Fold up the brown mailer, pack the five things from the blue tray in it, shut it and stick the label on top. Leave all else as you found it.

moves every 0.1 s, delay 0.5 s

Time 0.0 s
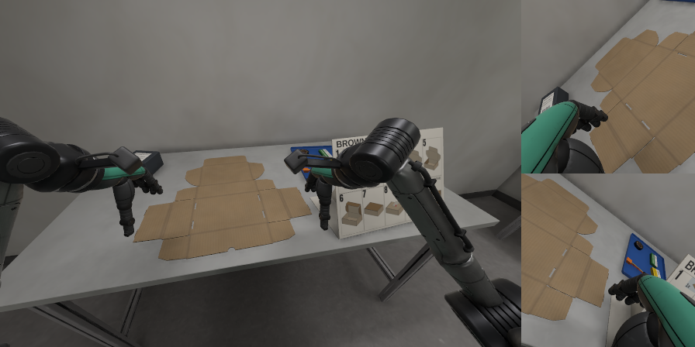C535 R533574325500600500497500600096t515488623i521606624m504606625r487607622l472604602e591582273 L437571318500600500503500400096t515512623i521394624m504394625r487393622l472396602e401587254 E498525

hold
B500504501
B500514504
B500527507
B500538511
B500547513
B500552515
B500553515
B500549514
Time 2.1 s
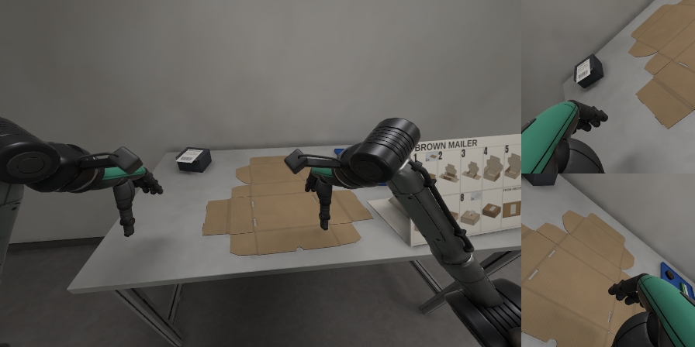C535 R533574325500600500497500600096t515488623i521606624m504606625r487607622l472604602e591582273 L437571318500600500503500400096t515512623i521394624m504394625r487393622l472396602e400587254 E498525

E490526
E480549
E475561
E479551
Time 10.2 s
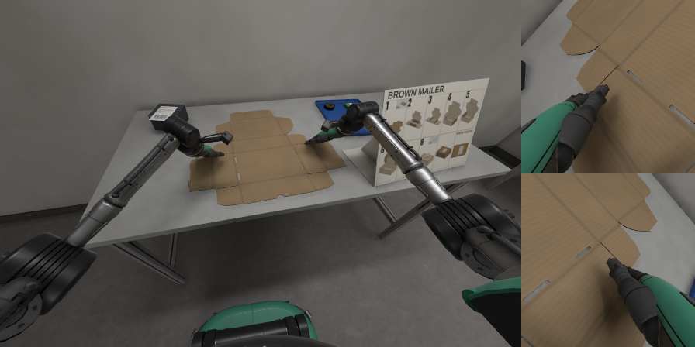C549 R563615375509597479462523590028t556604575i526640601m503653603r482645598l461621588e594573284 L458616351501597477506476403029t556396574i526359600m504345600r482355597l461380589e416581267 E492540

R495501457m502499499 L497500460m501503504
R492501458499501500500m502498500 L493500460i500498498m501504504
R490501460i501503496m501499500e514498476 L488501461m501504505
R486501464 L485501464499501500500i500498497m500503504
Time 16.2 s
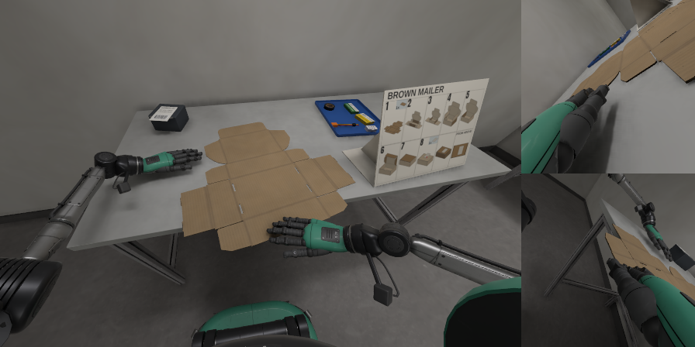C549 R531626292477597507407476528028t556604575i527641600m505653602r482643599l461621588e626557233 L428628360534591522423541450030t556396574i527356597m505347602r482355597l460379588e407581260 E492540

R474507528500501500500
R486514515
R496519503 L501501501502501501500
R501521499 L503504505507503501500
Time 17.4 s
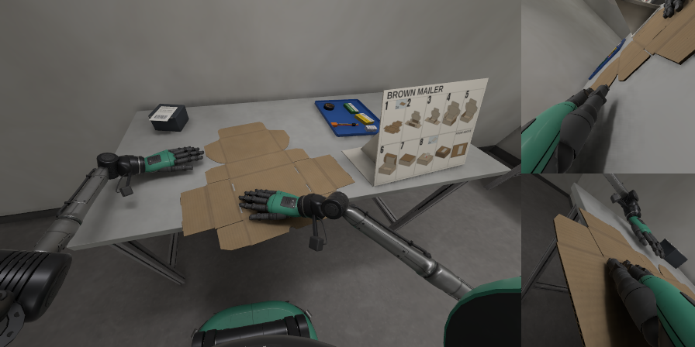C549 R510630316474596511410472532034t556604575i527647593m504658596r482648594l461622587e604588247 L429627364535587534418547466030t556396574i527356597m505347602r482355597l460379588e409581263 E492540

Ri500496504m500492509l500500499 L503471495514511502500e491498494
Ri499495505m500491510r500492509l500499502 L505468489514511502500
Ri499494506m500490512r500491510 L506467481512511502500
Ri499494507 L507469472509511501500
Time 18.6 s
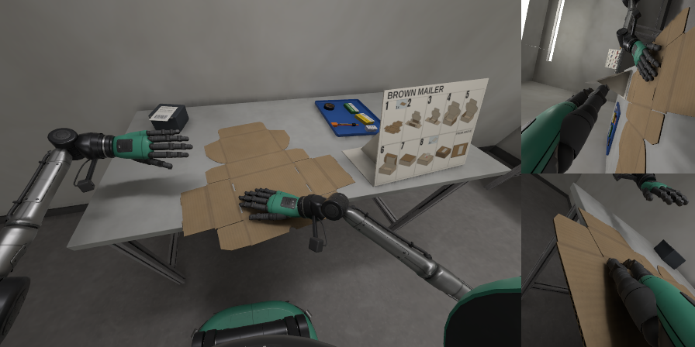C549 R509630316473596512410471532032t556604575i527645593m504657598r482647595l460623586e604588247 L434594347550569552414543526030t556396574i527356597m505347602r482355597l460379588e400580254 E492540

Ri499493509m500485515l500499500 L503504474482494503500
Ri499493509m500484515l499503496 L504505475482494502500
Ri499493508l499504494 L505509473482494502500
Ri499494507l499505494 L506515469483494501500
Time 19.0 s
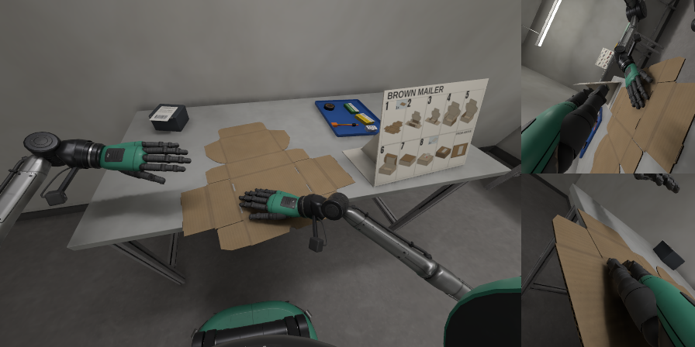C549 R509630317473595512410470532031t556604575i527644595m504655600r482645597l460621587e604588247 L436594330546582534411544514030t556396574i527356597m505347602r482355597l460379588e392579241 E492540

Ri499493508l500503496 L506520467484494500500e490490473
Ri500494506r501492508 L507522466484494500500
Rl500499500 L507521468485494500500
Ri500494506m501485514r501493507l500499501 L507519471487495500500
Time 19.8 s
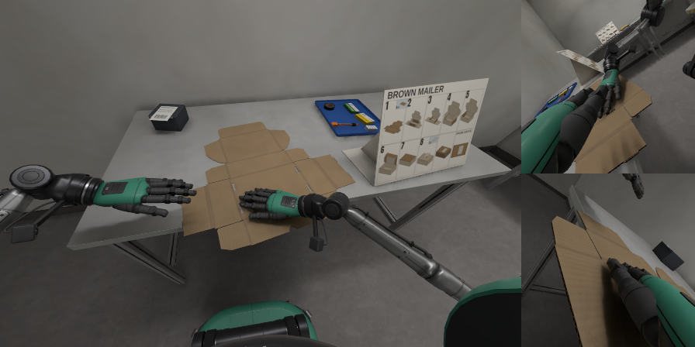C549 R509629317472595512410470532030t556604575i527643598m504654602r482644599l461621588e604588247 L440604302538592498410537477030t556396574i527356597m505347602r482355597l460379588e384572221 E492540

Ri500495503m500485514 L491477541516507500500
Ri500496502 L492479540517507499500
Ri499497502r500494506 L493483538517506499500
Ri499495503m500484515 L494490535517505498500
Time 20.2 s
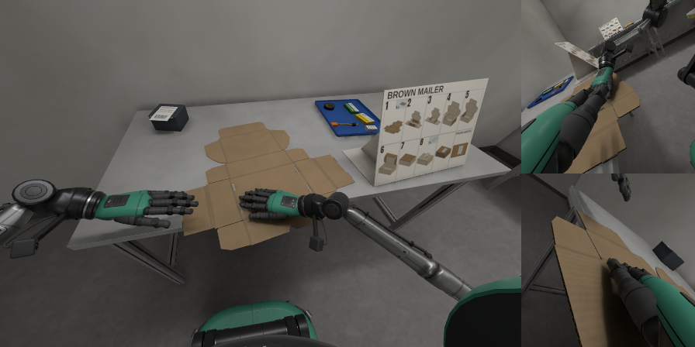C549 R509629317472595512410470532030t556604575i527643598m504654602r482644599l461620589e604588247 L441606299539592494411536473030t556396574i527356597m505347602r482355597l460379588e383570216 E492540

Ri499494504m500483516 L495495532518505498500
L495497531518505497500
Ri500497504m500482516 L494497531517505497500
Ri500496505m500482517r501494507 L493498532517504497500
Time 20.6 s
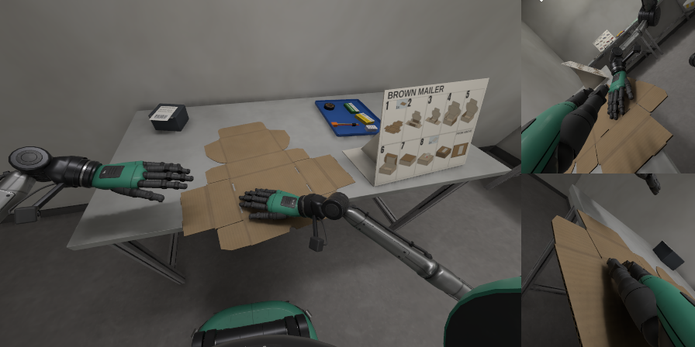C549 R509629317473595512410470532030t556604575i527643596m505654601r483645598l460620589e604588247 L438597315540591512409541492030t556396574i527356597m505347602r482355597l460379588e386575229 E492540

L490500536517503497500e512500523
Rm500481517 L485503541517501496500e513498528
Ri500496506r500495506 L479506543515498497500e514495530
Rm500480518 L472512539511496498500e512491529
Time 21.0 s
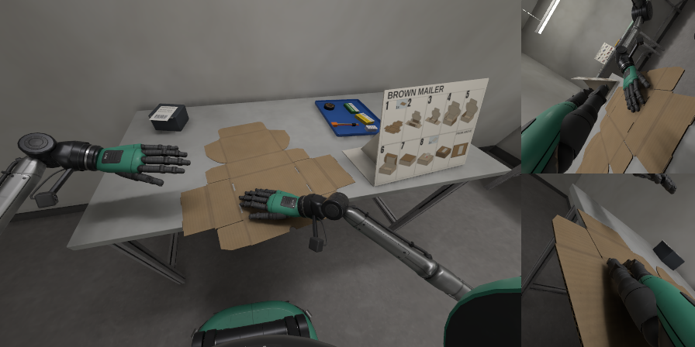C549 R509629317473595512410470532030t556604575i526642595m504655600r482645597l460620588e604588247 L435594329545583531411544510030t556396574i527356597m505347602r482355597l460379588e391578239 E492540

Ri500495506r500494506 L469513533506495499500
Ri500495506r500494507 L471514524501495500500
Ri500495507m500480518r500494506 L479511516499496500500
Rm500479518r500494505 L489507508
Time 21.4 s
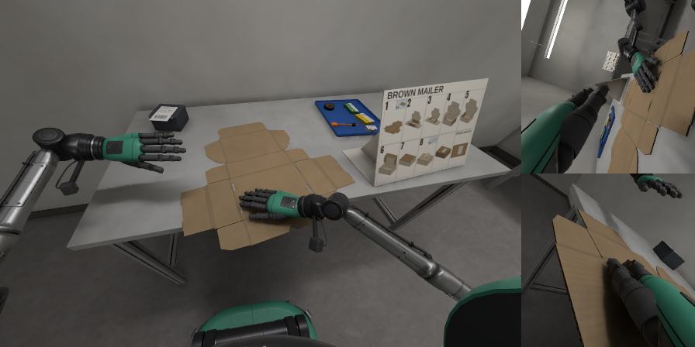C549 R509630317473595512410470532030t556604575i527643595m504655600r482645597l460620588e604588247 L431593343551572547414545524030t556396574i527356597m505347602r482355597l460379588e397579250 E492540

Ri500495506m500479519r500494505 L496502503500498501500
L499501501
Rr500495504 L500501501
Ri500496504r500495503
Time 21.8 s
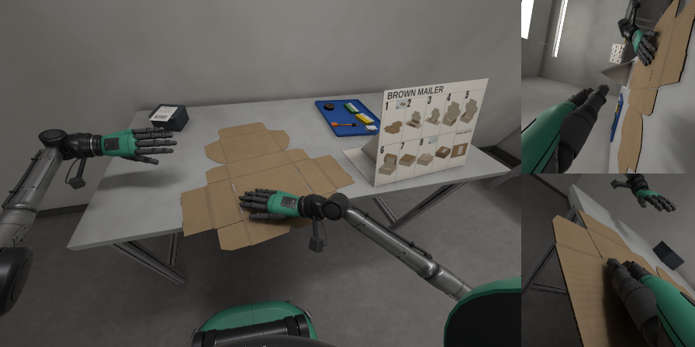C549 R509630317473595512410470532031t556604575i527644596m504655600r482645598l460621588e604588247 L418598358550566557414545523030t556396574i527356597m505347602r482355597l460379588e401574262 E492540

R504509497r500496502 L502501500498498500500
R503495497r500497501 L506502496495493500500
R507482501494501492500r501496502 L510502491492489500500
R517472509494505492500i501499501m501482515r501499501 L514502487490486500500
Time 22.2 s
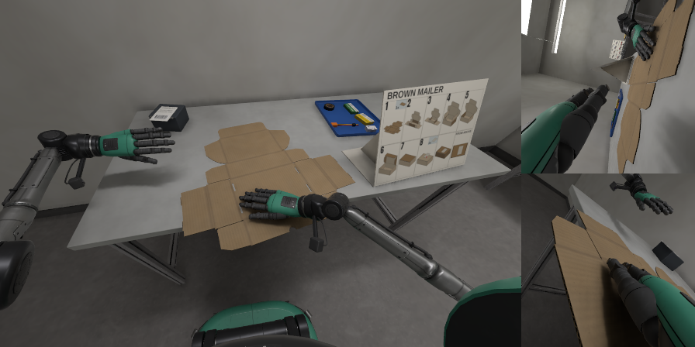C548 R509629317472595513410470532030t556604575i527643597m504653602r482644599l460621588e604588247 L417599359548566558413545521030t556396574i527356597m505347602r482355597l460379588e402572264 E492540

R527472517494509491500i500503497m500486510r500502499 L515501486490484499500
R534479524493512491500i500504496m500499500 L516502486490484499500
R538487529492514491500m500513490 L516502486490484499500
R540490531493515491500m500516487r500502499 L516503486489484500500
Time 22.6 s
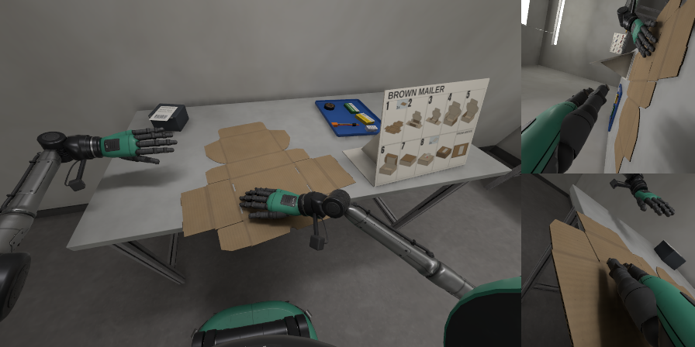C549 R510626316475596510409473533026t556604575i526640601m504648608r482641600l460621588e605587247 L418600357544569557412545513030t556396574i527356597m505347602r482355597l460379588e401575260 E492540

R541491531493515492500i500501499m499512489r500502498l500499501 L516502487489484500500e487496475
R541492530493515492500i500499500m499508491l500502497 L517502487490485499500e487492479
R541492531493515491500m500506494 L517503486490485499500e488491482
R541491531494515491500i500500499 L516502486489484499500e490491486
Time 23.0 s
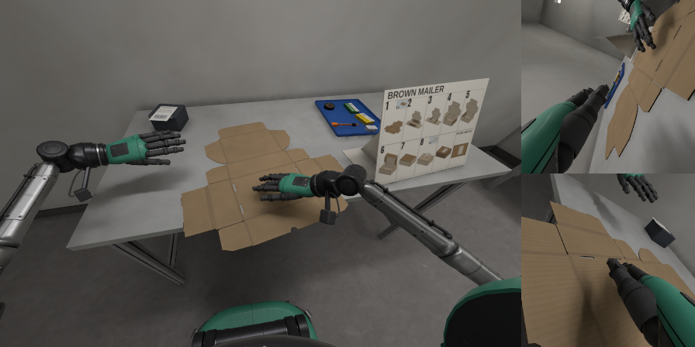C549 R522617324487599504413487547020t556604575i527643598m505634618r483642599l460621588e608583252 L424601352531578555412545486030t556396574i527356597m505347602r482355597l460379588e396582245 E492540

R540491531494515492500i500501499m500501499 L516502487489484499500
R539491531494514492500 L516502488489484499500
R536492529494513492500 L515503487489484500500
R530493523495511493500 L514504486489484500500
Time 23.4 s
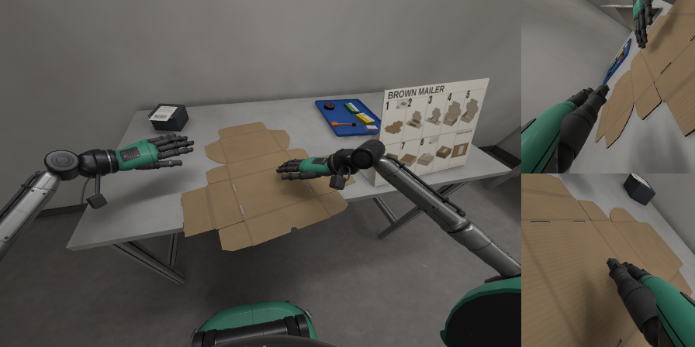C549 R540613337499600495425502566028t556604575i527643597m504651604r483644598l461620589e609578258 L431602346519586548419541459030t556396574i527356597m505347602r482355597l460379588e391580234 E492540

R521496515497508495500 L514503487489484499500
R510498507 L515502487489484499500
R503499501500501499500 L515501488489484500500
L515502488489484500500
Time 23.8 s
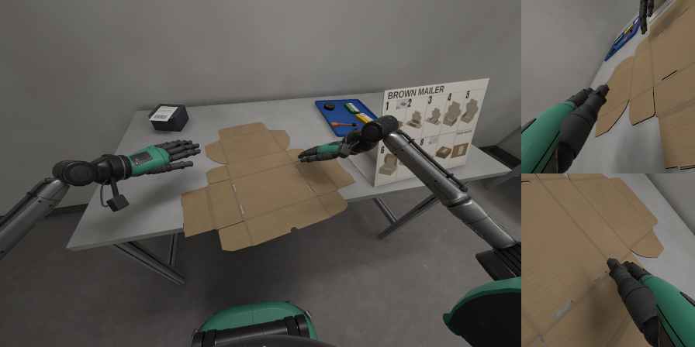C549 R557609350508598484442517579030t556604575i527644596m504653602r482644597l461621588e608575266 L437604340510593537432533435030t556396574i527356597m505347602r482355597l460379588e388577230 E492540

L515503488489484500500
L515503488489484500500
L515502488489484500500
L515502488489484500500
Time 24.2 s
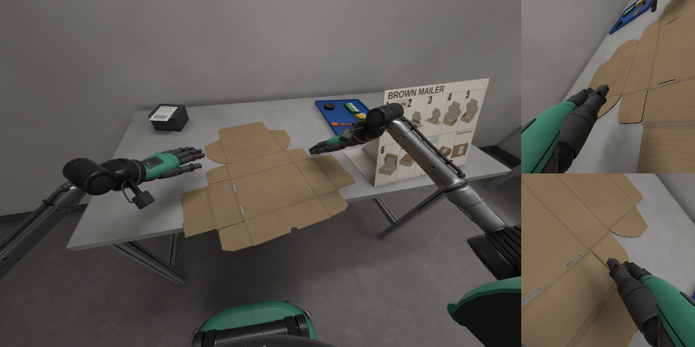C549 R564608355512597479451524584030t556604575i527644596m504653602r482644597l461621588e606572271 L443605334503597523450521416030t556396574i527356597m505347602r482355597l460379588e390579229 E492540

L515502488489484500500
L515503488489485500500
L514503488489485500500
L513504488489484500500
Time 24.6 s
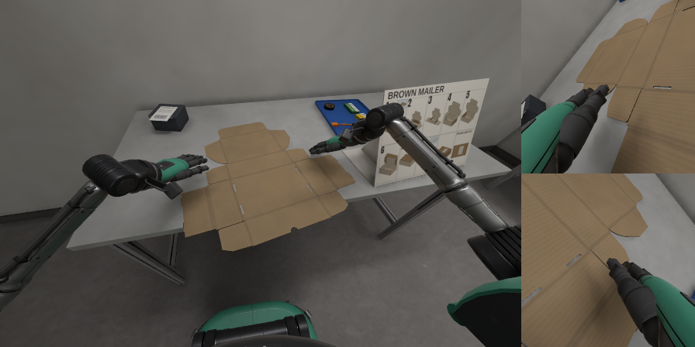C549 R564607355512597479451524584030t556604575i527644596m504653602r482644597l461621588e607572271 L449607328500600507472507404030t556396574i527356597m505347602r482355597l460379588e395584234 E492540

L512503489490485500500
R500500500 L511502490491487500500
L508501493493491501500
hold
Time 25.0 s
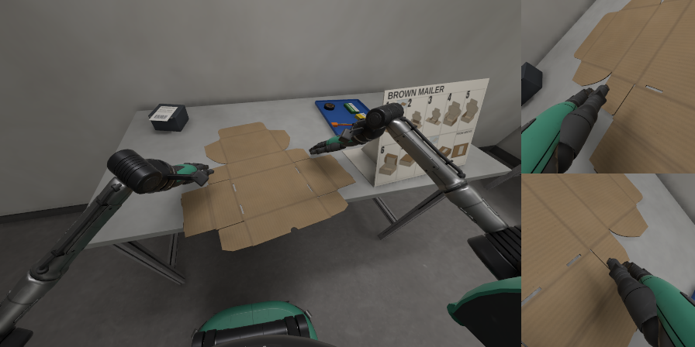C549 R564608355512597479451524584030t556604575i527644596m504653602r482644597l461621588e607572271 L455608323501600491495491401030t556396574i527356597m505347602r482355597l460379588e402589240 E492540

L501500499499499500500
hold
hold
R501511499 L504508499
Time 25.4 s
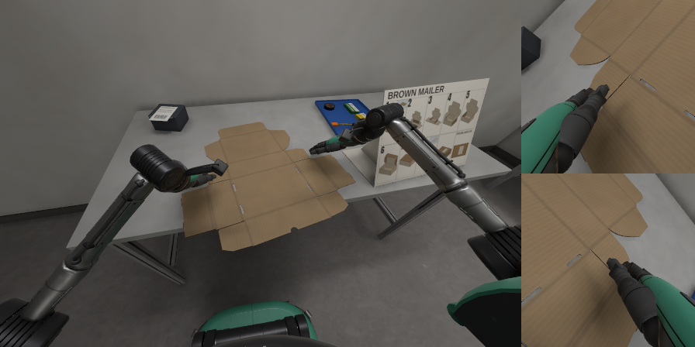C549 R564608355512597479451524584030t556604575i527644596m504653602r482644597l461621588e607572271 L460609318505597478516478404030t556396574i527356597m505347602r482355597l460379588e410592246 E492540

R503521499 L507516499
R502523499 L505518499
R501518500 L503515499
R499510497 L503509497
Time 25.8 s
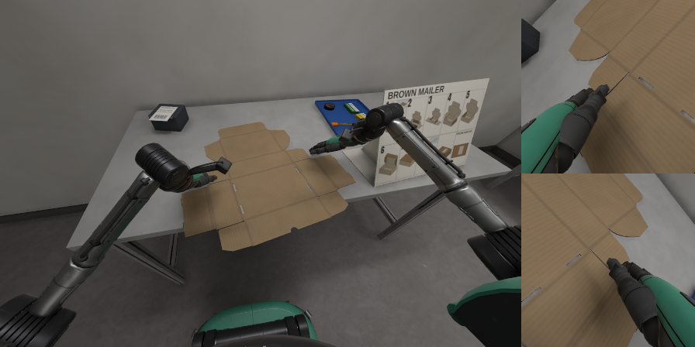C549 R564608355512597479451524584030t556604575i527644596m504653602r482644597l461621588e607572271 L461609317505597476518476405030t556396574i527356597m505347602r482355597l460379588e412592247 E492540

R498505492 L505504495
R497504492 L502502496
R496503493m502498503 L497501497
R493502490498501499500m503498503 L492501496499502500500m501503504
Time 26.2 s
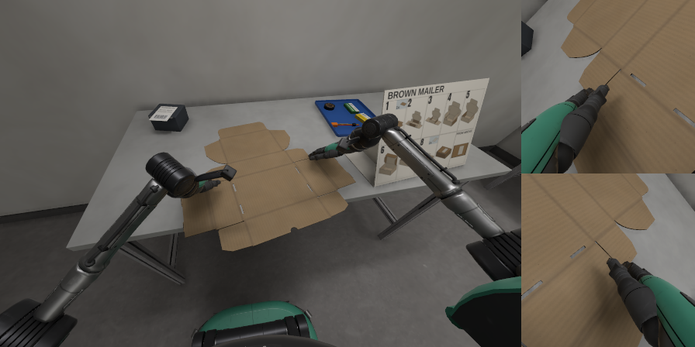C549 R565615355512597479451524584030t556604575i527644597m504653602r482644597l461621588e606574270 L463615317504597476518476405030t556396574i527356597m505347602r482355597l460379588e412594245 E492540

R489502486498502499500m504497504 L488501494m500504504
R485502482498502500500m504495506r500499501 L483500493499502500500
R483502479498502500500i500499501m505495507 L479500492498503500500m498504505
R482502477498502499500m505494507r500500501 L477501491498504499500
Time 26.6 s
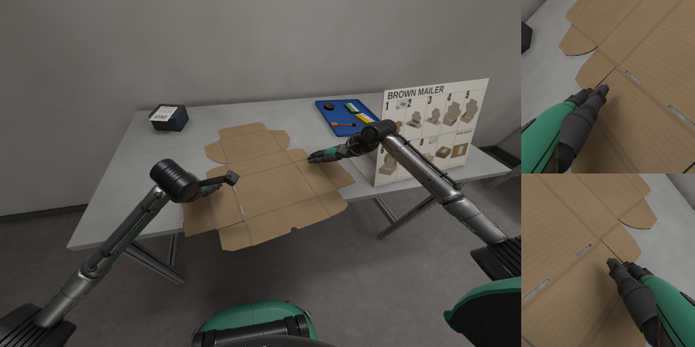C549 R564617353512597481451522584031t556604575i527644596m502656598r482644597l461621588e607575268 L464616316504597477518477404031t556396574i527356597m504344599r482355597l460379588e412594244 E492540

R481502476498503499500m505494507 L477501490499504499500m497504505l500498497
R480503475497503499500m505493508 L476501490499503500500
R480503475497503500500 L476501490498503500500m496504505
R480503476497503500500m505493508 L478501490498503500500m497505505
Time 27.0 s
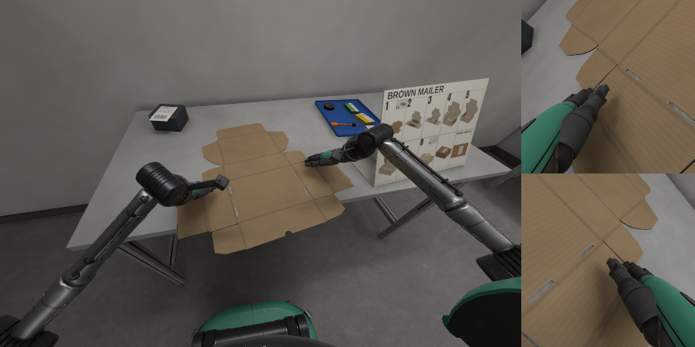C549 R559617347511598481454522586032t556604575i527644596m502656598r482645597l461621588e608575265 L458616313503597477515477404030t556396574i527356597m506346600r482355597l460379588e408593240 E492540

R481503478497502499500 L480501491498503500500m497504504
R483503481497502499500m505492508 L482502492498503500500m497505505
R487503483m505492509 L484502494
R491503487497500499500m505491509 L488501496499501500500
